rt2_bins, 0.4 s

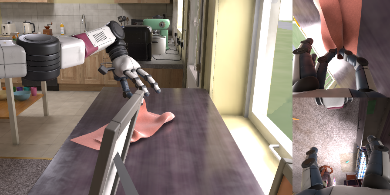R 454 73 1229, 0 0 -100, 0 100 0, 126, tips 0 -75 145, 23 74 147, 0 74 147, -23 74 147. L -314 763 1104, 40 41 -82, -59 -56 -58, 0, tips 0 5 144, 23 -78 145, 0 -8 150, -23 -77 145. Camera 606 828 1382, -96 -4 -28, -4 100 1

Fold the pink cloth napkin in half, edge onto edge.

0 128 128 128 128 128 128 0 128 128 128 128 128 128 128 128 128 128 128 128 125 126 120 146 105 104 255 128 128 128 128 128 128 128 128 128 128 128 128
